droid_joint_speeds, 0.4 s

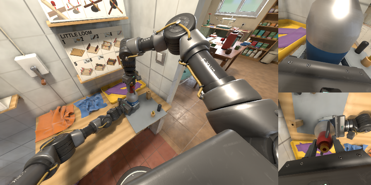R joints 112 11 -126 78 -63 27 -55, 610 -164 220, 0 0 -100, -52 85 -1, 48. L joints 50 3 -88 60 8 5 -126, 616 -174 65, 46 -87 -17, -89 -46 0, 92. Torso joints 789. Base. Head -22 45. Camera 126 -30 667, 66 -26 -70, -37 -93 0

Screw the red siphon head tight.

[-0.07, 0.03, 0.15, -0.05, -0.15, -0.07, 0.66, 0.59, 0.00, 0.00, 0.00, 0.00, 0.00, 0.00, 0.00, 0.27, 0.000, 0.000, 0.000, 0.000, 0.00, 0.00]
